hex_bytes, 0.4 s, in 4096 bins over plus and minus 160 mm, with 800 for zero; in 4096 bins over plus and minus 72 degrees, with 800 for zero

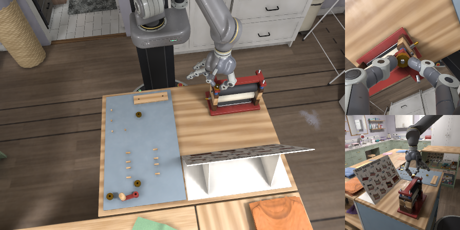R 154 851 699, 1 100 0, -86 1 51, 18, tips 0 -21 175, 30 122 159, 0 20 177, -30 121 159. Base. Camera 1055, -3 84 54, 100 4 0

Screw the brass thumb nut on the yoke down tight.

800800800800800800DA38007DC7FC8008047EE8008408018007F0809800800800
